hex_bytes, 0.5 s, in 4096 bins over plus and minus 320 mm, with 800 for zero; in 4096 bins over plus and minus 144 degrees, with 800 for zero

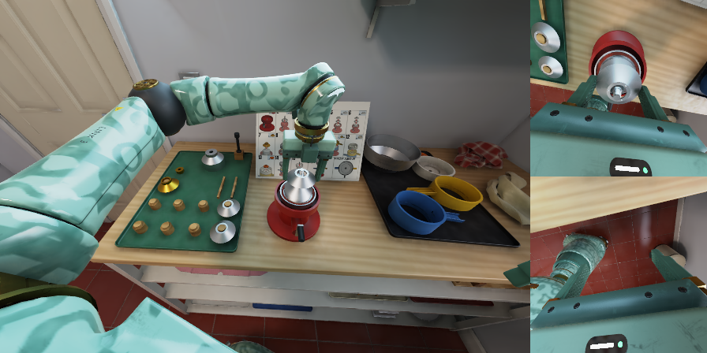R 441 292 89, 0 100 0, 100 0 -2, 110. L 96 317 343, 0 100 0, 100 0 -5, 74. Base. Head 23 43. Camera 508, 0 68 73, 100 0 0

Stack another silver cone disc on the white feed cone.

8008008008008008000007FC7FA8338008008005EB800800800800800
